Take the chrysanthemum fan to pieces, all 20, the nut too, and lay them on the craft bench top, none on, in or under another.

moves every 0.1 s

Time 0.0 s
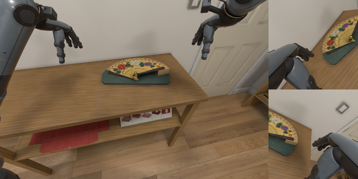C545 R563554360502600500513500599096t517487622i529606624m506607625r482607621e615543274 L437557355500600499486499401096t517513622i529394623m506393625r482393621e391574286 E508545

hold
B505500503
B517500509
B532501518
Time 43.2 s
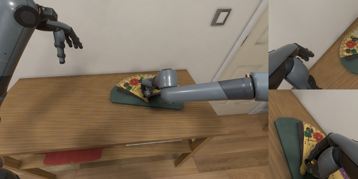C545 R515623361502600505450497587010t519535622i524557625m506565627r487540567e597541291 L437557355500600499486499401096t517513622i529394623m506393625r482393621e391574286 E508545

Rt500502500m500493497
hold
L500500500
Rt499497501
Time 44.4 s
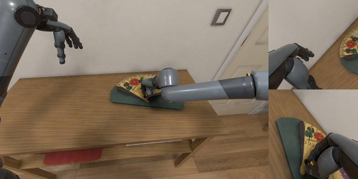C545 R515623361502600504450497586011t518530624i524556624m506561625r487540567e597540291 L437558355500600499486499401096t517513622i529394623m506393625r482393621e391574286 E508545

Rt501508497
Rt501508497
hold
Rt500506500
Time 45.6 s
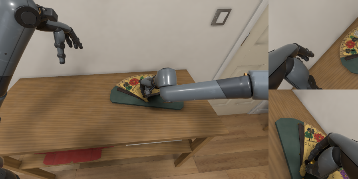C545 R514623362502600504450497586012t518530624i524556624m506561625r487540567e596540292 L437558355500600499486499401096t517513622i529394623m506393625r482393621e391574286 E508545

hold
Rt499502499
Rt500504499
Rt500502500m500499500
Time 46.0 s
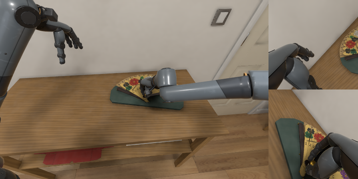C545 R514623362502600504450497586012t518529623i524555624m506560624r487540567e596540292 L437558355500600499486499401096t517513622i529394623m506393625r482393621e391574286 E508545

Rt500499500m500501500
Rt500498500i500501500
Rt500497500i500502500m500502500
Rt500497500i500503500m500502500
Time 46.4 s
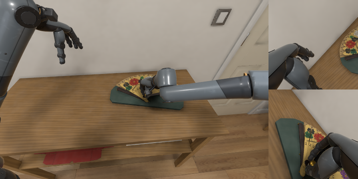C545 R514623362502600504450497586015t518528623i524556624m506561625r487540567e596540292 L437558355500600499486499401096t517513622i529394623m506393625r482393621e391574286 E508545

Rt500496500i500504500m500504500
Rt499494500i501512501m500508500
Rt499497500i501511501
Rt499500500i501508500
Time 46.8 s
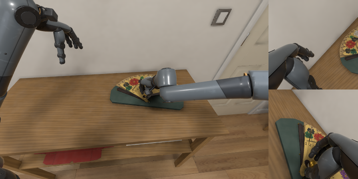C545 R514623362502600504450497586029t518522623i525566625m506569625r487540567e596540292 L437558355500600499486499401096t517513622i529394623m506393625r482393621e391574286 E508545

R501500499 L501499500
Ri500502500
R502499500498500500500
R502499500
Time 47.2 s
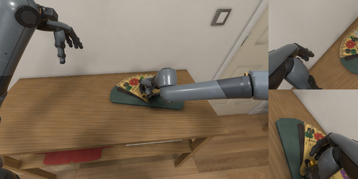C545 R514623362502600503450498586030t517524623i526570625m506570625r487540567e596540292 L437557356500600499486499401096t517513622i529394623m506393625r482393621e391574286 E508545

R501500500 L499500499
hold
hold
Ri500499500m500499500
Rt501506501i500496500m500496500
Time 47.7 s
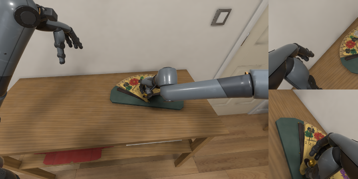C545 R515623362502600503450499586029t517524623i526570625m506569625r487540567e596540292 L437558355500600499486499401096t517513622i529394623m506393625r482393621e391574286 E508545

hold
Rt501507500i500496500m500495500 L500500500
Rt501509500i500496500m500496500
hold
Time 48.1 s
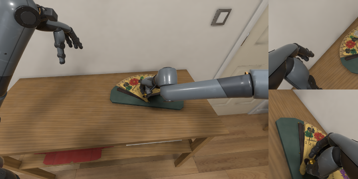C545 R515623362502600503450499586015t519533624i525564625m506564625r487540567e596540292 L437558355500600499486499401096t517513622i529394623m506393625r482393621e391574286 E508545

Rt501509499
Rt502511497m500498499
Rt502513497i500499500m500497499
Rt502513497i500498500m500496499
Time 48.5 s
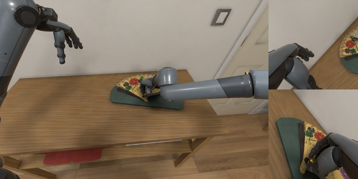C545 R515623362502600503450499586011t520537624i525564625m506565625r487540567e596540292 L437558355500600499486499401096t517513622i529394623m506393625r482393621e391574286 E508545

Rm500494498
Rt501509497i500496499m500493497
Rt500505498
R500500501
R501500499
R502500497500499500500
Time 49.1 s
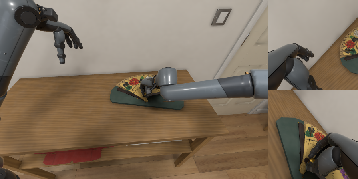C545 R515623362502600503450499586011t520535624i525562625m506563624r487540567e596540292 L437558355500600499486499401096t517513622i529394623m506393625r482393621e391574286 E508545

R502499498500496500500
R502500499500492499500
R502500500500487499500 L501500500
R501500500500483500500
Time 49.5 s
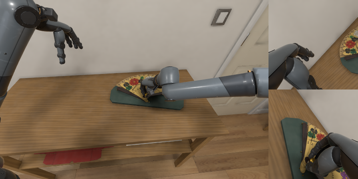C545 R516623361503600503440499580011t520535624i525562625m506563624r487540567e596537291 L437558355500600499486499401096t517513622i529394623m506393625r482393621e391574286 E508545

R501500500499481500500
R501500500499482500500e482474505
R501499501500482499500
R501499501501482499500
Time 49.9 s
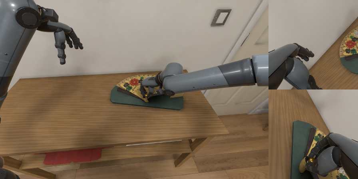C545 R516624361502600503420500560010t521535624i525563625m506561624r487540567e590529293 L437558355500600499486499401096t517513622i529394623m506393625r482393621e391574286 E508545

R500499500500481500500 L500500500
R501500500499480500500
R501499500500480500500
R500499500500480499500t497502500i500499500m500504502 L499500500
